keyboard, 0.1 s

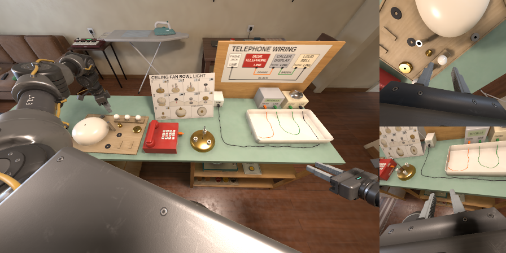R 474 474 167, -24 64 73, 95 0 31, 35. L -510 564 576, 0 100 0, -51 0 86, 45. Base. Head 22 53. Camera 704, 0 80 61, 100 0 0

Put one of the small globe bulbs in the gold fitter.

L> d1 f7
